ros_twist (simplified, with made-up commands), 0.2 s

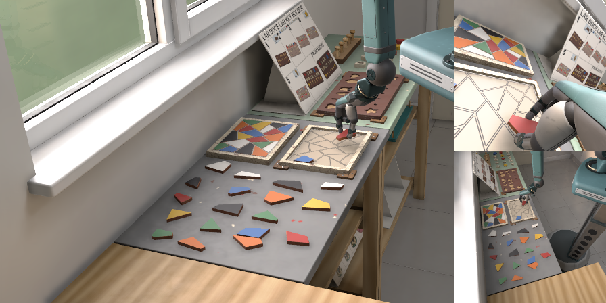R 496 122 54, -2 9 -100, 99 10 -1, 14, tips 15 27 124, 15 68 125, 7 44 69. Base. Camera -1030 974 866, 85 -28 -44, -34 -94 -8

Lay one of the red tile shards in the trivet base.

twist: {linear: {x: 0.033, y: -0.032, z: -0.040}, angular: {x: -0.03, y: 0.01, z: -0.08}}
gripper: {position: 0.000}
thumb: {thumb_x: 0.000, thumb_y: 0.000, thumb_z: 0.000}
index: {index_x: 0.000, index_y: 0.000, index_z: 0.000}
middle: {middle_x: 0.000, middle_y: 0.000, middle_z: 0.000}
cmd_vel: {linear: {x: 0.000, y: 0.000}, angular: {z: 0.00}}
